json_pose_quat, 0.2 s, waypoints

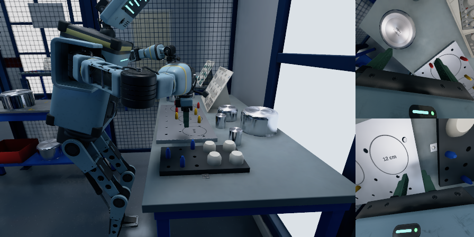R 437 -218 93, 2 0 -100, -1 -100 0, 35. L 410 464 188, 14 10 -99, 57 -82 0, 110. Base. Camera 361 -1017 406, 4 94 -34, 100 -5 -1
{"right": {"position": [0.437, -0.218, 0.093], "rotation": [0.000, -1.000, 0.004, -0.008], "gripper": 0.035}, "left": {"position": [0.410, 0.464, 0.188], "rotation": [0.026, -0.952, -0.295, -0.082], "gripper": 0.110}, "base": [0.000, 0.000, 0.000]}

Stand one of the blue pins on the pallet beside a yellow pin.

{"right": {"position": [0.414, -0.267, 0.093], "rotation": [-0.001, -1.000, 0.001, -0.006]}, "left": {"position": [0.411, 0.464, 0.188], "rotation": [0.027, -0.953, -0.289, -0.083]}, "base": [0.000, 0.000, 0.001]}
